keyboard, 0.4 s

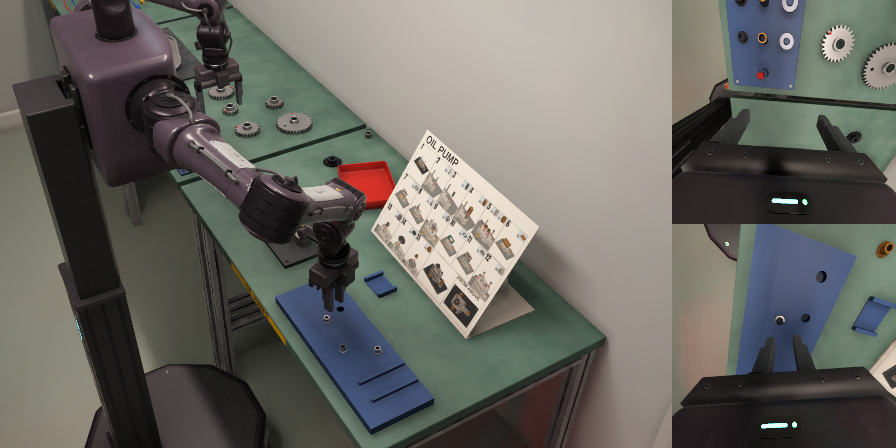R -7 1188 1186, 0 100 0, 63 0 78, 26. L -317 1085 1837, 0 100 0, 87 0 49, 98. Base. Camera 1256, 0 63 77, 100 0 0

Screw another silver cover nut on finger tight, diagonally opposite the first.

R> d16 f18 s67 q19 z2
